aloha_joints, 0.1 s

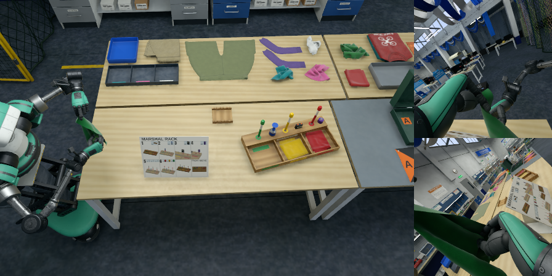R joints 70 47 -63 118 61 -21 101, 483 66 350, -12 98 -14, 99 12 0, 0, tips 16 39 123, 17 55 124, 6 43 74, -10 41 66, -21 39 59. L joints 98 42 -45 92 117 -77 -4, 451 57 517, -5 -47 -88, -37 83 -42, 0, tips 8 -63 116, 22 -24 111, 6 -52 69, -10 -43 56, -22 -42 51. Torso joints 258. Base. Camera 1079 -851 1725, 2 53 -84, 100 -4 0
[1.714, 0.728, -0.787, 1.601, 2.044, -1.338, -0.074, 0.00, 0.008, -0.063, 0.116, 0.022, -0.024, 0.111, 0.006, -0.052, 0.069, -0.010, -0.043, 0.056, -0.022, -0.042, 0.051, 1.219, 0.827, -1.108, 2.065, 1.063, -0.368, 1.762, 0.00, 0.016, 0.039, 0.123, 0.017, 0.055, 0.124, 0.006, 0.043, 0.074, -0.010, 0.041, 0.066, -0.021, 0.039, 0.059, 0.258, 0.000, 0.000, 0.000]

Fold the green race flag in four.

[1.714, 0.728, -0.787, 1.601, 2.044, -1.339, -0.074, 0.00, 0.018, -0.079, 0.107, 0.023, -0.018, 0.108, 0.006, -0.048, 0.067, -0.011, -0.042, 0.056, -0.021, -0.041, 0.052, 1.219, 0.827, -1.107, 2.065, 1.062, -0.369, 1.763, 0.00, 0.019, 0.067, 0.109, 0.022, 0.027, 0.109, 0.006, 0.043, 0.071, -0.010, 0.040, 0.063, -0.021, 0.039, 0.057, 0.258, 0.000, 0.000, -0.001]
